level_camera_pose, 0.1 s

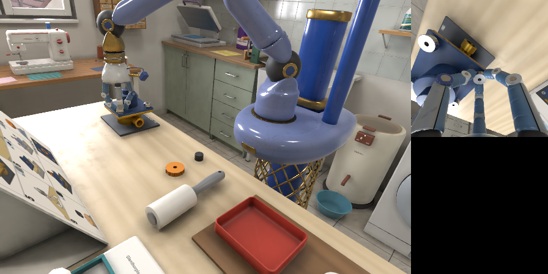R -260 324 761, 0 100 0, -66 0 -76, 19, tips 0 -17 147, 15 9 146, -16 8 146. Base. Camera 410, 3 48 88, 100 -6 0
R435581440500600500434500424019t500500500i500500500m500500500 B500500500

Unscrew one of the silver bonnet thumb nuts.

R435581440500600500434500425005t500501500i499499500m502499500
